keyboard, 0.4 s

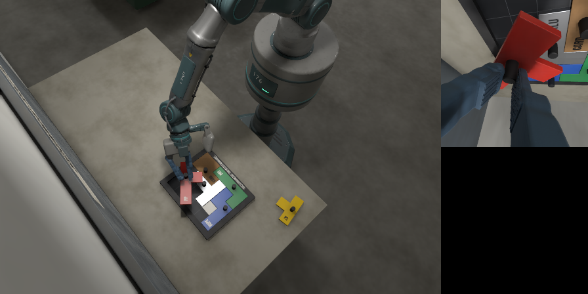R -42 996 382, 17 78 -60, 97 -4 23, 14. Base. Camera 1103, 7 89 45, 100 -7 0

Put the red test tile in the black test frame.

> d4 f6 s22 q16 x14
